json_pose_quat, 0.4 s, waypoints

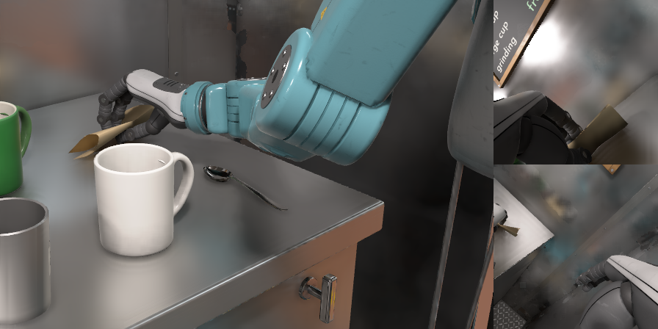R 398 -97 216, 0 0 -100, 100 0 0, 96, tips 15 -12 123, 21 106 124, 4 106 125. L 593 179 26, 64 23 -74, -69 -25 -68, 2, tips 15 -38 124, 21 -54 125, 4 -55 125. Camera -209 740 400, 65 -65 -40, -70 -71 2
{"right": {"position": [0.398, -0.097, 0.216], "rotation": [0.000, -0.707, -0.707, 0.000], "gripper": 0.096, "thumb": [0.015, -0.012, 0.123], "index": [0.021, 0.106, 0.124], "middle": [0.004, 0.106, 0.125]}, "left": {"position": [0.593, 0.179, 0.026], "rotation": [0.297, -0.761, 0.538, -0.210], "gripper": 0.002, "thumb": [0.015, -0.038, 0.124], "index": [0.021, -0.054, 0.125], "middle": [0.004, -0.055, 0.125]}}

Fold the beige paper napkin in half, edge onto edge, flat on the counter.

{"left": {"position": [0.573, 0.171, 0.028], "rotation": [0.178, -0.797, 0.563, -0.126], "gripper": 0.058, "thumb": [0.015, -0.009, 0.124], "index": [0.022, -0.085, 0.125], "middle": [0.004, -0.081, 0.126]}}
